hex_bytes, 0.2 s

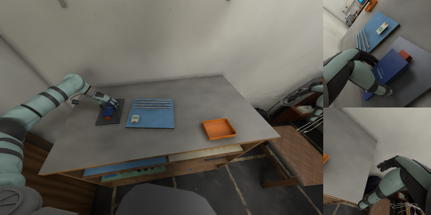R 482 293 248, 0 100 0, 15 0 99, 81, tips 13 -10 103, 18 89 104, 3 90 105. L -320 477 422, 0 100 0, -100 0 -9, 66, tips 13 0 105, 18 -79 106, 4 -79 105. Base. Head 8 41. Camera 510, -1 75 66, 100 2 0

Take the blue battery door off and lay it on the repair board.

8008008008008008000008008008008008008008008008008008008008008008006187FF79680080086A80080087D801800800800800800
